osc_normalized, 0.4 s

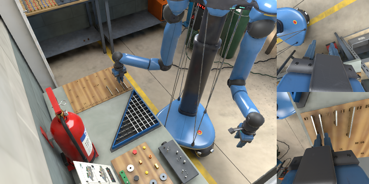R 170 -537 52, 0 0 -100, 77 -64 0, 13. L 419 301 78, 0 0 -100, 97 24 0, 46. Base. Camera 1119 -38 1154, -61 -23 -76, -33 94 -2

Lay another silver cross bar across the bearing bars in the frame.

[-0.002, -0.002, -0.031, 0.000, 0.000, 0.000, 0.72, 0.000, 0.000, 0.000, 0.000, 0.000, 0.000, 0.01, 0.000, 0.000, 0.000]
